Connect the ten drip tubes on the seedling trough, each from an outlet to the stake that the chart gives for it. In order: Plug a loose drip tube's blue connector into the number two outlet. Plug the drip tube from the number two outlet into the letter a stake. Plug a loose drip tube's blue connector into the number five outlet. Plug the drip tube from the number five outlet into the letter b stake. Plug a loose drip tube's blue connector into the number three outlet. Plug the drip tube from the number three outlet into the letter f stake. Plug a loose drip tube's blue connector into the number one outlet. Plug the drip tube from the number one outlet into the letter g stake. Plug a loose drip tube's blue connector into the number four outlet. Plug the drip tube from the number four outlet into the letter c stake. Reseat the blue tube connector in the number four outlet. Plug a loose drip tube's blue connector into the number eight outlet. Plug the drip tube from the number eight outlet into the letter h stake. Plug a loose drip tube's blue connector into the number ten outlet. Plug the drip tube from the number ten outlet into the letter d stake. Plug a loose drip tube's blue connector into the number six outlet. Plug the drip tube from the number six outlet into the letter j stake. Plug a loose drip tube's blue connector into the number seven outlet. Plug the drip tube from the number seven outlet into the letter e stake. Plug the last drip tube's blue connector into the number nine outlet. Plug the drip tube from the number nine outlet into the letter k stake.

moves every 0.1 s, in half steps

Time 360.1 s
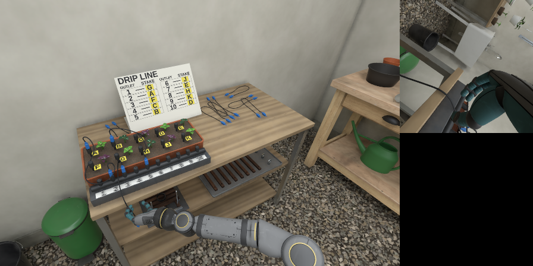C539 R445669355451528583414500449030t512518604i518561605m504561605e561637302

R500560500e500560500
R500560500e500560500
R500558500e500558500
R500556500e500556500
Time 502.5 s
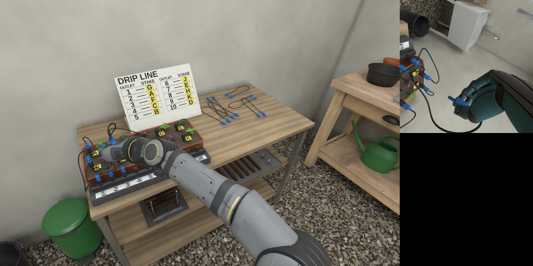C539 R438601364464536586408501461008t513529604i518548606m503549605e533585279

R459476587
R454486593
R451498596
R444514593501500502500
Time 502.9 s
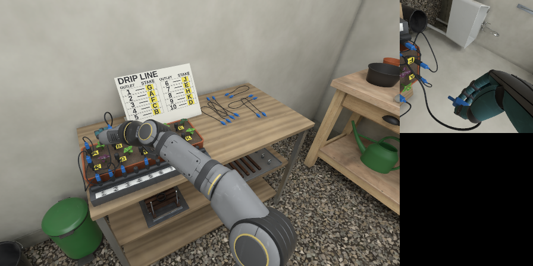C539 R431598377463536586408500460007t513529604i518548606m503549605e524587290

R443528590
R444548581
R451566568
R462584555
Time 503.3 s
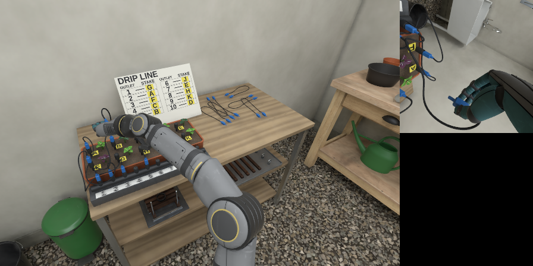C539 R423604390462536586408499460007t513529604i518548605m503549605e516594303

R474596541
R484598530
R489594520
R492580515
